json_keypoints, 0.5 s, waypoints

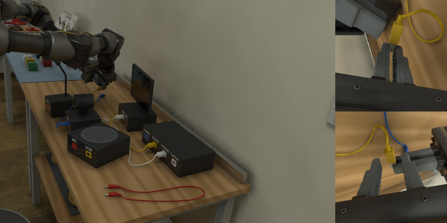R 522 255 127, -8 56 -82, -59 64 49, 31. L 534 298 106, 60 -62 -51, -35 37 -86, 7. Base. Camera 412 -1244 635, 26 89 -38, 96 -24 12
{"right": {"points": [530.9, 187.5, 225.7, 536.9, 239.1, 114.5, 506.6, 271.4, 139.6]}, "left": {"points": [462.2, 372.6, 167.1, 529.1, 302.7, 94.8, 538.3, 292.8, 117.9]}, "base": [0.0, 0.0, 0.000]}

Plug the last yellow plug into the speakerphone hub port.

{"right": {"points": [526.3, 202.1, 203.8, 533.1, 253.3, 92.6, 502.9, 285.9, 117.3]}, "left": {"points": [462.3, 372.1, 166.7, 530.3, 300.9, 97.4, 537.2, 293.5, 114.7]}}
